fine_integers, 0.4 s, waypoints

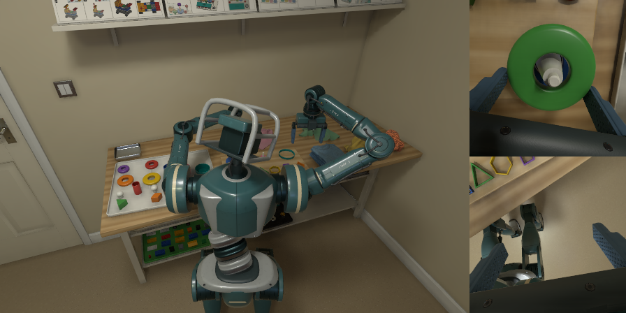R 285 -303 289, 0 0 -100, 0 -100 0, 110. L 506 8 92, -17 0 -98, -2 100 0, 97. Base. Camera -686 -4 909, 81 1 -59, 1 -100 -1
28530,-30346,28917,-31413,25,-7,11000,50639,766,9216,363,-29666,36,9743,0,0,0

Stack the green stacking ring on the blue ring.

28473,-30313,28930,-31424,20,-14,11000,50639,766,8616,362,-29677,42,9188,-32,44,10
